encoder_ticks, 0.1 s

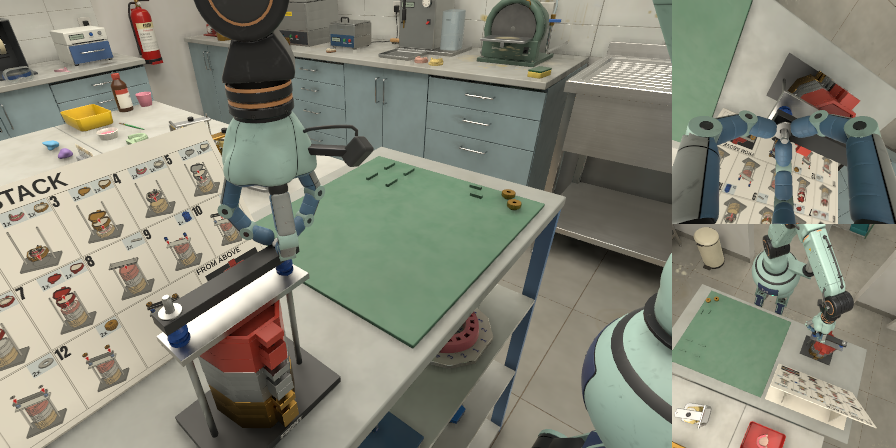R joints -45 19 87 -6 68 -43, 362 355 211, 1 1 -100, 0 100 1, 16, tips 0 -17 132, 14 8 133, -13 7 133. Torso joints 280. Base. Camera 49 588 476, 59 -61 -53, -74 -67 -5
1533,2260,3040,1982,2827,1562,16,0,-17,132,14,8,133,-13,7,133,280,0,0,2048

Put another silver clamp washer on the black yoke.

1535,2261,3043,1982,2823,1560,1,0,-16,131,12,6,131,-11,6,131,280,0,0,2048
